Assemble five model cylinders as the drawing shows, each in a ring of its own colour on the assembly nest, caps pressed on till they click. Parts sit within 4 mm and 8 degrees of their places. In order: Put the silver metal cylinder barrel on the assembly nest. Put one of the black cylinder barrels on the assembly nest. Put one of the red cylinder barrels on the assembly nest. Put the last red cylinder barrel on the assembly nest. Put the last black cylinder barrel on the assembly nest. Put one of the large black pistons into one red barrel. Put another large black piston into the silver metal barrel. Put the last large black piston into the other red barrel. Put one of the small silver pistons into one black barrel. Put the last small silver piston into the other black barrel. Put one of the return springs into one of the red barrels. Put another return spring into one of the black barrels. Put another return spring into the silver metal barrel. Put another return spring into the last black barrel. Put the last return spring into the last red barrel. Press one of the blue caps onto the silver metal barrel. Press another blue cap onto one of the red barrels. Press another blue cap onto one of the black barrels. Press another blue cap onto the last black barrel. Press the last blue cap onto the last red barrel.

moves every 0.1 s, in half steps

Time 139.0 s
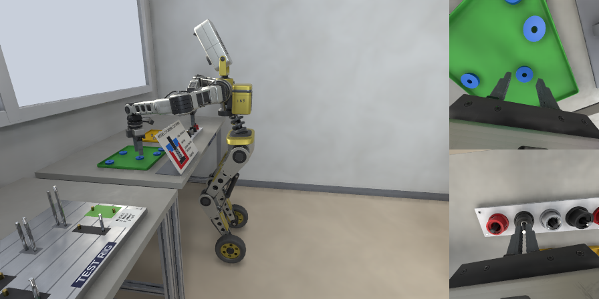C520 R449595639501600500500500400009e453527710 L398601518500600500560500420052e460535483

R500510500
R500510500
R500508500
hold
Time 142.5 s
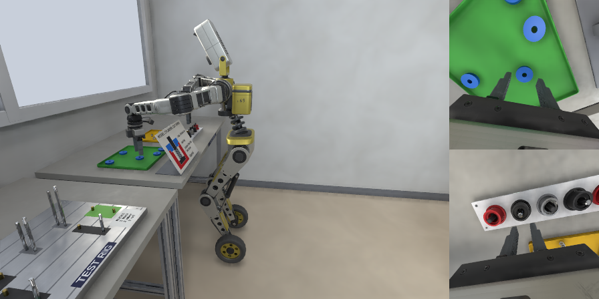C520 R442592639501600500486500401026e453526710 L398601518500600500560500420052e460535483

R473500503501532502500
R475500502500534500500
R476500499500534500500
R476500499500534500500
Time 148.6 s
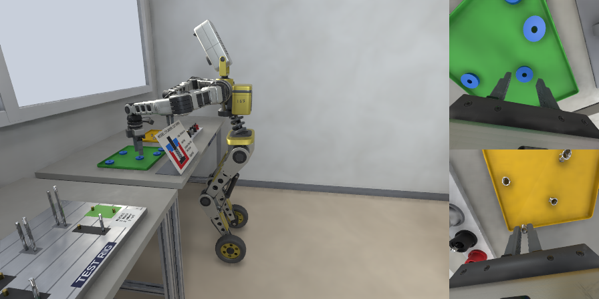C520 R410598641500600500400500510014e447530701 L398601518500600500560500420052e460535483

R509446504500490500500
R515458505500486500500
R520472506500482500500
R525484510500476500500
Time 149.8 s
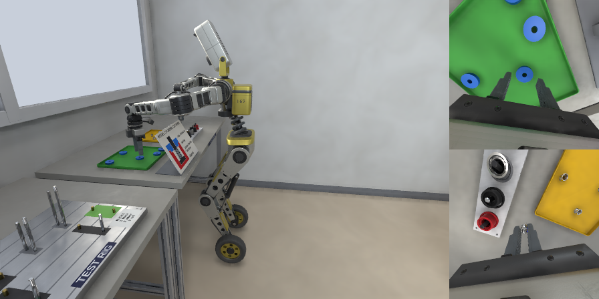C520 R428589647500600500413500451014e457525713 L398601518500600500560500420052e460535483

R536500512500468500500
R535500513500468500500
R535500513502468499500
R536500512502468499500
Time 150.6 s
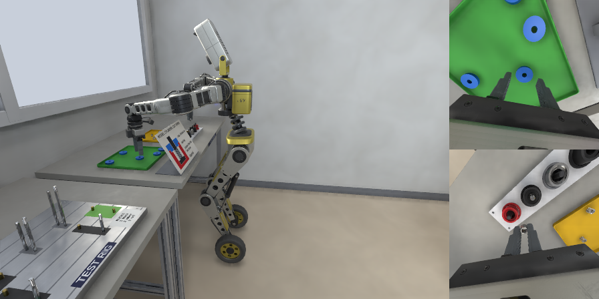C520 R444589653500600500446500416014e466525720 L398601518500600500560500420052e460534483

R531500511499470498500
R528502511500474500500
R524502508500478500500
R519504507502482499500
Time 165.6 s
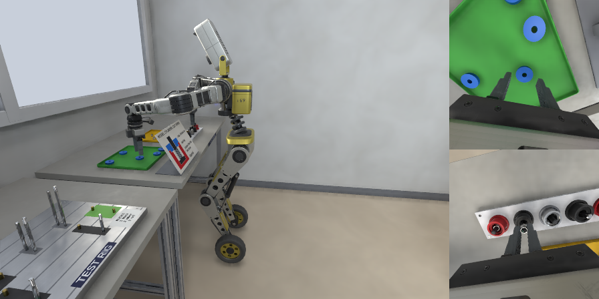C520 R449594639500600500490500400015e454527710 L398601518500600500560500420052e460534483

R500506500
R500508500
R500510500
R500510500
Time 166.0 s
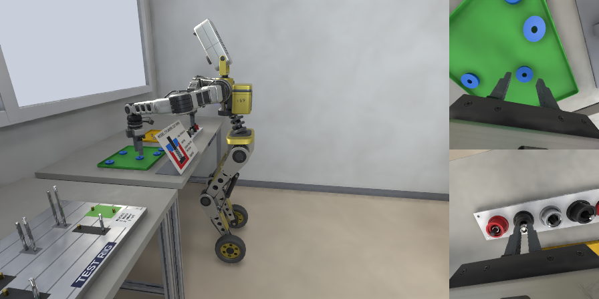C520 R449596639500600500490500400015e453528710 L398601518500600500560500420052e460534483

R500510500
R500510500
R500508500
R500506500
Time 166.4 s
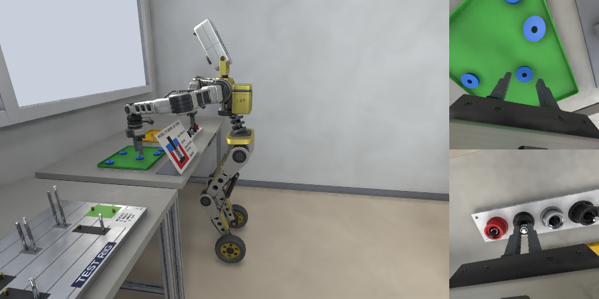C520 R449598639500600500490500400015e453529710 L398601518500600500560500420052e460534483

R500506500
hold
R500504500
hold
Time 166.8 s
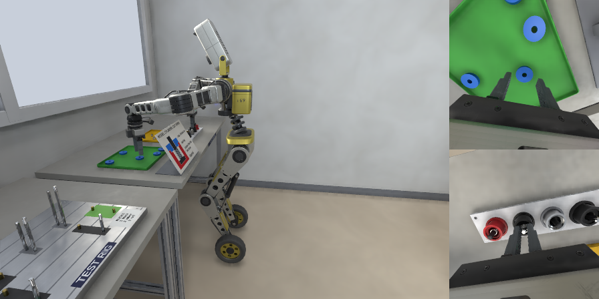C520 R449599639500600500490500400015e453530710 L398601518500600500560500420052e460534483

hold
hold
R500500500500500500512
hold
hold
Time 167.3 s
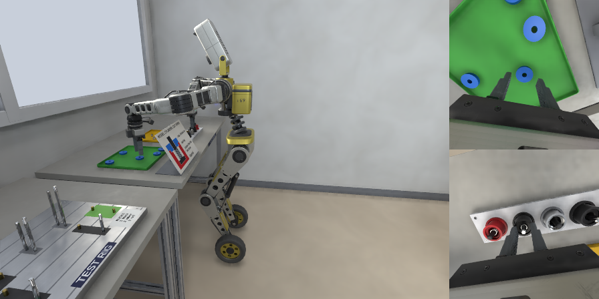C520 R449599639500600500490500400027e453530710 L398601518500600500560500420052e460534483

hold
R500492500
R500482500
R500476500
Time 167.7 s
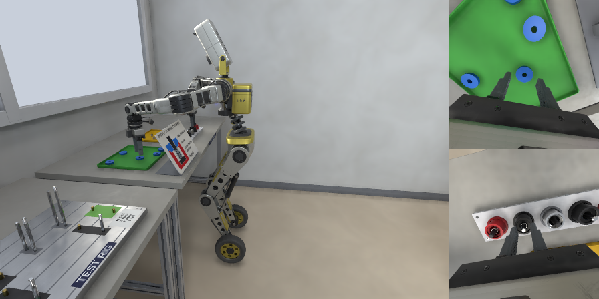C520 R449597639500600500490500400027e453529710 L398601518500600500560500420052e460534483

R500476500
R500484500
hold
R500498500
hold
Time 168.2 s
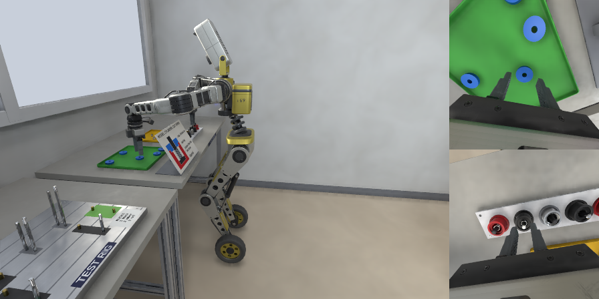C520 R449594639500600500490500400027e454527710 L398601518500600500560500420052e460534483

hold
R490498495
R479496490500498500500
R467496481
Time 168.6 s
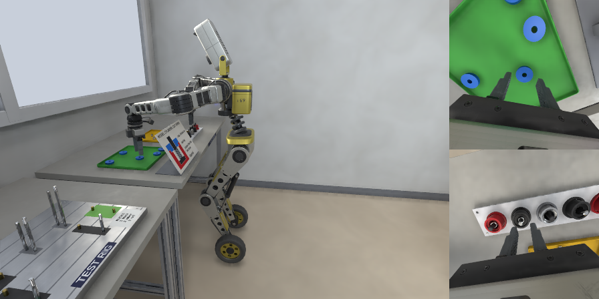C520 R446593637500600500491500400027e453527709 L398601518500600500560500420052e460534483

R458496475500498500500e477490472
R446496468500496500500
R436496463500494500500
R429498460500494500500
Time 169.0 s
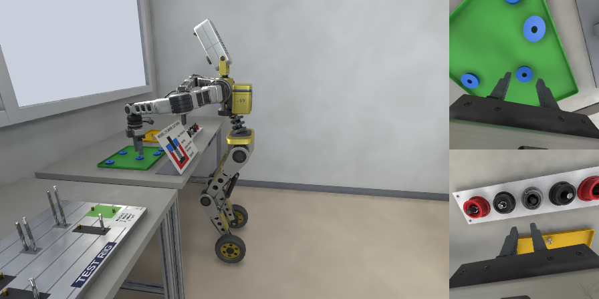C520 R434592630500600500494500400027e447526701 L398601518500600500560500420052e460534483

R424500459500494500500
R426502459500494500500
R435504461500494500500
R442510466499494503500
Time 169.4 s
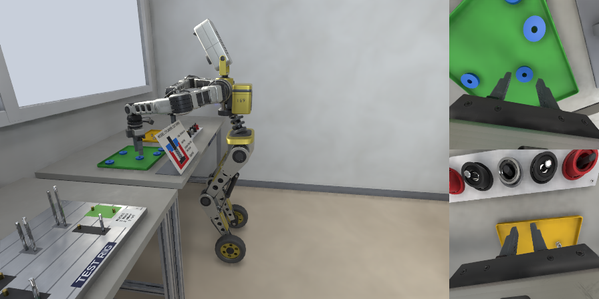C520 R419593621501600500499500400027e441527690 L398601518500600500560500420052e460534483

R451516472499496503500
R463522479
R474526486500498500500
R486530493
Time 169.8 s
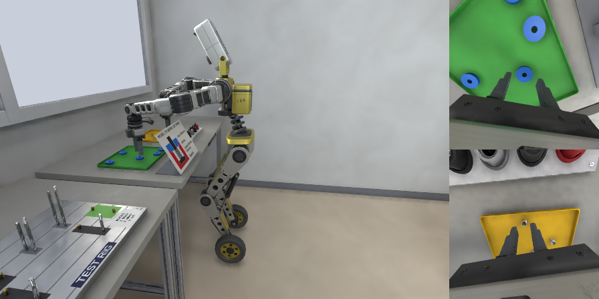C520 R411598617501600500501500400027e438530683 L398601518500600500560500420052e460534483

R493532497
R499528498
R500520500
R501510502
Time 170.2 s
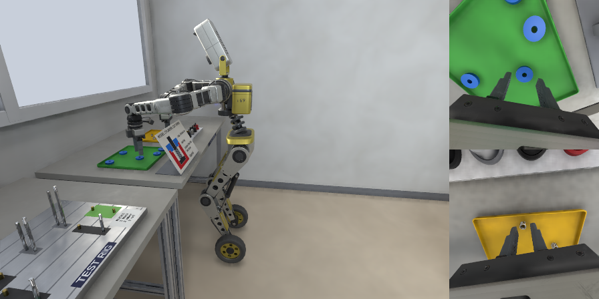C520 R411603617500600500501500400027e437533682 L398601518500600500560500420052e460534483

hold
R500500500
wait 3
R499508503
R499516503
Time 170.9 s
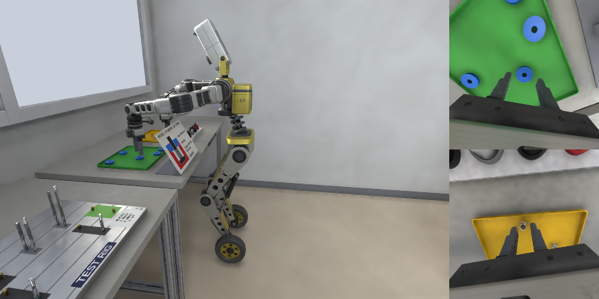C520 R411604617500600500501500400027e438534682 L398601518500600500560500420052e460534483

R499518503
R498514501
R498508501
hold
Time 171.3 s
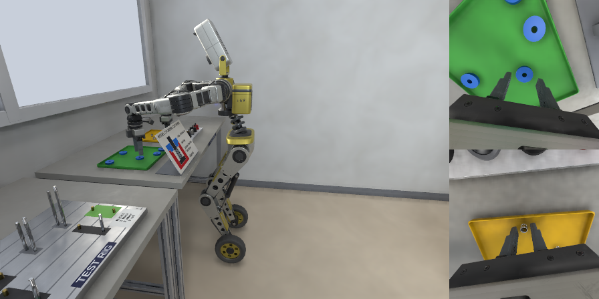C520 R411607618500600500501500400027e438535682 L398601518500600500560500420052e460534483

hold
R500500500500500500497
hold
R500500500500500500497
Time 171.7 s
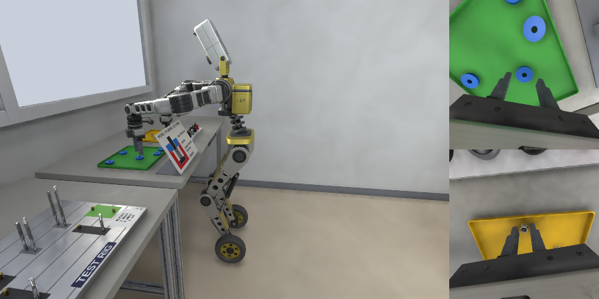C520 R411607618500600500501500400020e438535682 L398601518500600500560500420052e460534483

hold
R500500500500500500497
hold
R500500500500500500497
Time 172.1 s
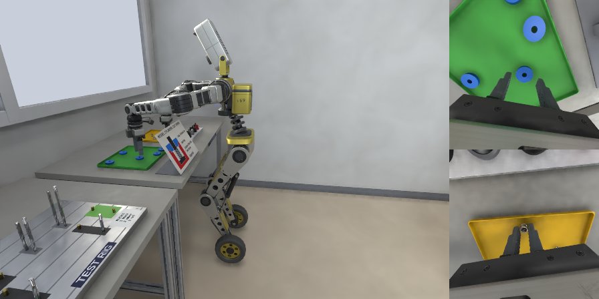C520 R411607618500600500501500400014e438535682 L398601518500600500560500420052e460534483

hold
R500500500500500500497
hold
R500500500500500500497
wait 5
R500488500
R500476500
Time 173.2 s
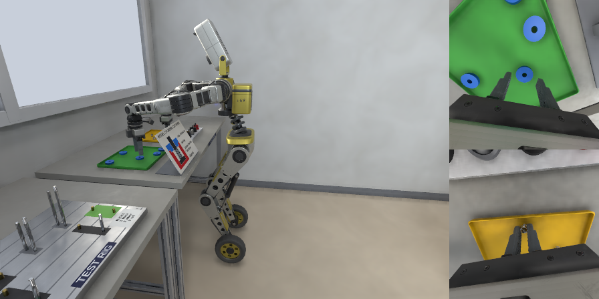C520 R411606618501600500501500400014e438535682 L398601518500600500560500420052e460534483

R500462500
R500452500
R507450500
R515452502
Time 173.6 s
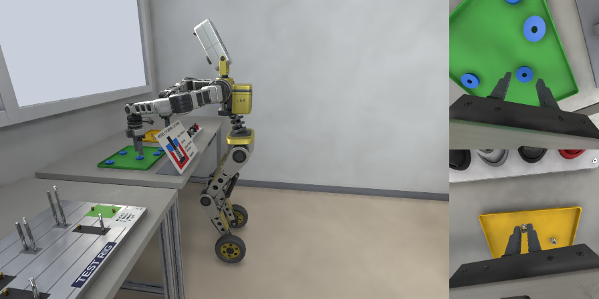C520 R411597618500600500501500400014e438530684 L398601518500600500560500420052e460534483

R529460505
R543468508
R562478508e512478526
R574488512500500500500
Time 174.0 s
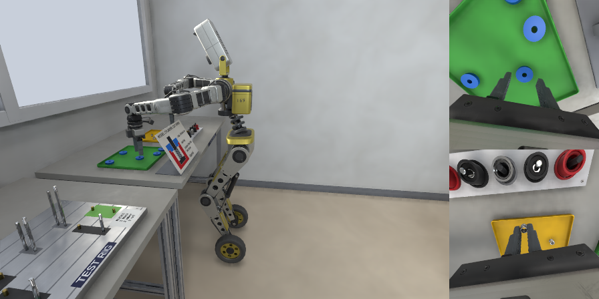C520 R420589619500600500501500400014e440525688 L398601518500600500560500420052e460534483

R579494511
R577498513
R569502511
R559504507
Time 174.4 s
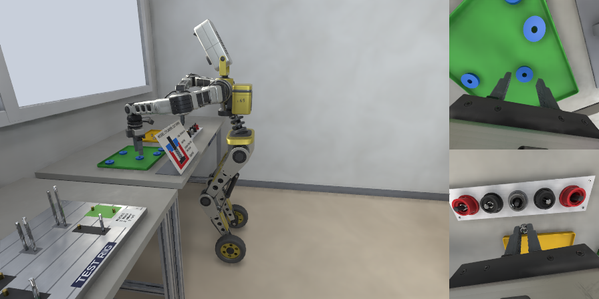C520 R437589622500600500501500400014e442524693 L398601518500600500560500420052e460535483

R548504505
R541506505
R528508503
R517510501
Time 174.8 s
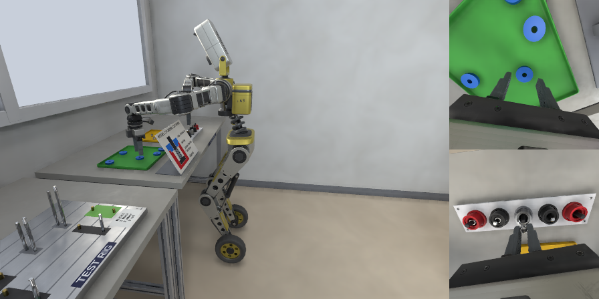C520 R445590623500600500501500400014e443525694 L398601518500600500560500420052e460535483

R508506502
hold
R500500500
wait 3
R500502500
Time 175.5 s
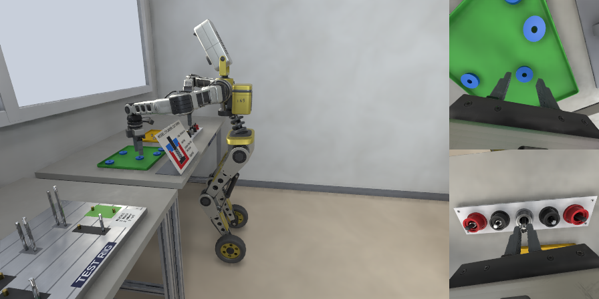C520 R446591623500600500501500400014e443525694 L398601518500600500560500420052e460535483

R500504500
R500506500
R500506500
R500504500
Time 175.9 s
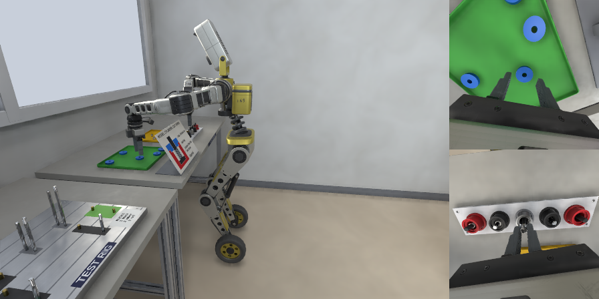C520 R446592623500600500501500400014e443526694 L398601518500600500560500420052e460535483

R500504500
R500504500
R500504500
R500504500
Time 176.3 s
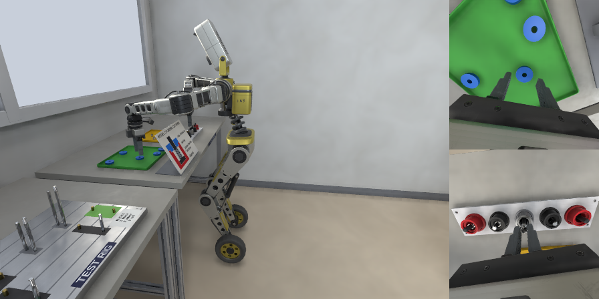C520 R446593623500600500501500400014e443526694 L398601518500600500560500420052e460535483

R500504500
R500504500
R500506500
R500506500
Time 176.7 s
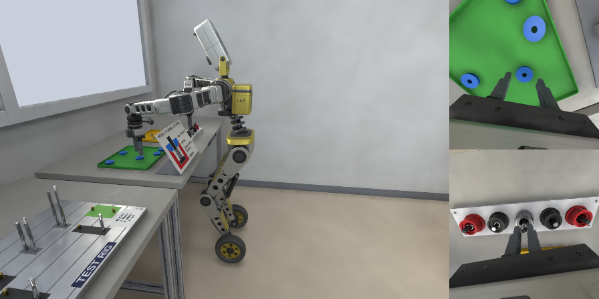C520 R446594623500600500501500400014e442527694 L398601518500600500560500420052e460535483

R500508500
R500510500
R500512500
R502512499
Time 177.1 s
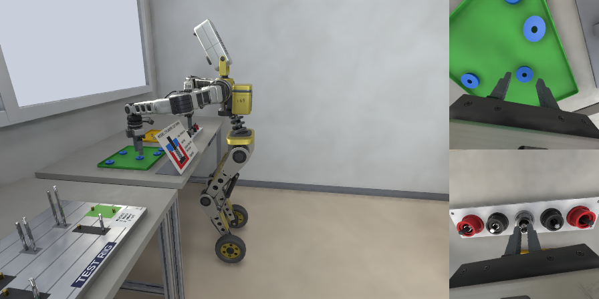C520 R446596623500600500501500400014e442528694 L398601518500600500560500420052e460535483

R502512499
R499510498
hold
R500504500
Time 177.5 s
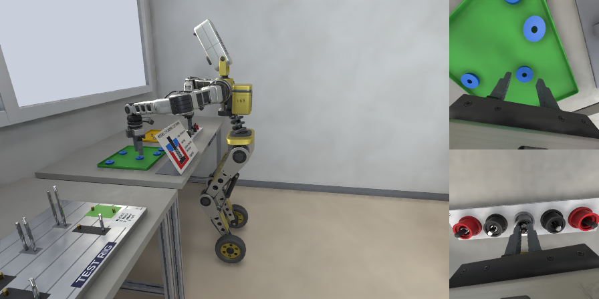C520 R446598623500600500501500400014e442529693 L398601518500600500560500420052e460535483

R500504500
R500504500
hold
hold
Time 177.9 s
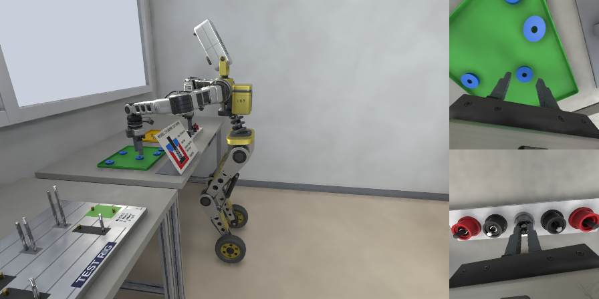C520 R446599623500600500501500400014e442530693 L398601518500600500560500420052e460535483

hold
R500500500500500500512
hold
hold
hold
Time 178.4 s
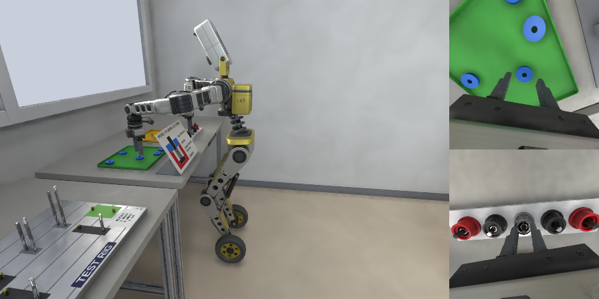C520 R446599623500600500501500400026e442530693 L398601518500600500560500420052e460535483

R501494502
R501482502
R500476500e501478502
R499476498
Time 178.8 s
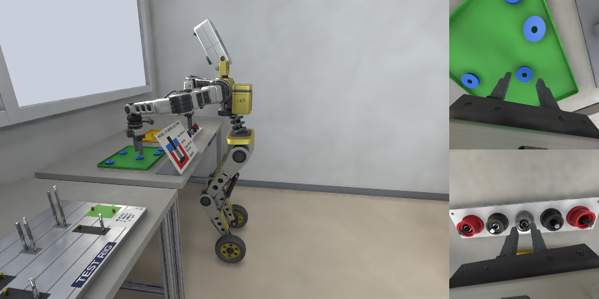C520 R446595623500600500501500400026e442527694 L398601518500600500560500420052e460534483

R499484498
R500494500
hold
hold
R490498499
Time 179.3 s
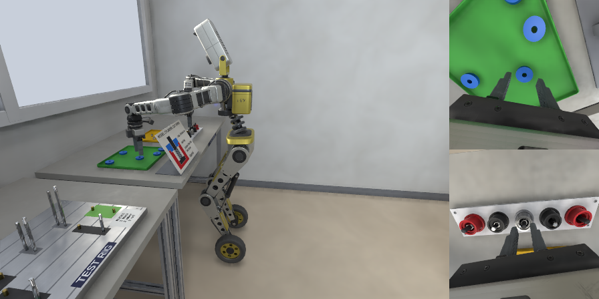C520 R446594623500600500501500400026e442526694 L398601518500600500560500420052e460534483

R477496498
R462494496500498500500
R449494495
R435496494500498500500
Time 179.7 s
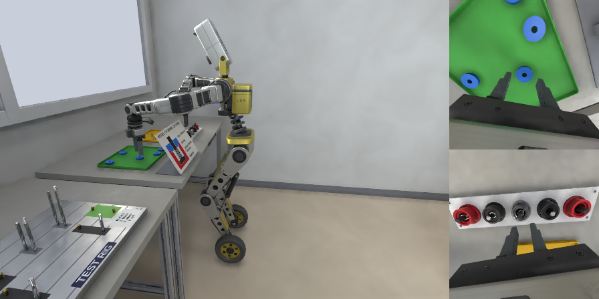C520 R439592622500600500502500400026e442526693 L398601518500600500560500420052e460534483

R425498494500496500500
R416498492500494500500
R412500492
R411502491499496503500
